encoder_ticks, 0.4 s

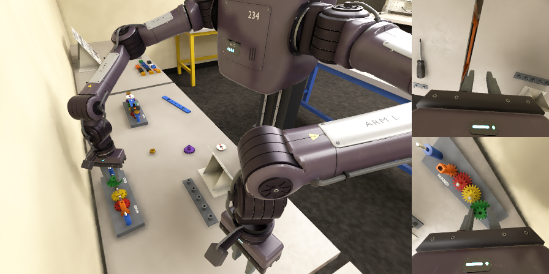R joints 71 26 -98 64 -68 -8 79, 544 -177 89, 0 0 -100, 75 -66 0, 29. L joints 87 69 -102 105 -76 -5 126, 430 344 211, 0 0 -100, 0 -100 0, 28. Torso joints 877. Base. Camera 630 475 699, -49 -63 -60, -79 61 0
2857,2347,930,2773,1280,1955,2942,29,3038,2836,888,3248,1187,1990,3476,28,877,0,0,2048

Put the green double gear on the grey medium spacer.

2848,2339,927,2757,1291,1955,2935,0,3038,2836,888,3248,1187,1990,3476,28,877,0,0,2048
